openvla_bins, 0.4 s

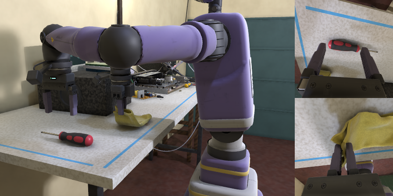R -83 42 857, 2 96 27, 36 -26 89, 8. L -221 29 660, 0 98 22, -95 -7 30, 64. Camera 298, 0 -98 -22

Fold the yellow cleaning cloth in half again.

134 118 140 104 126 138 19 128 128 128 128 128 128 241
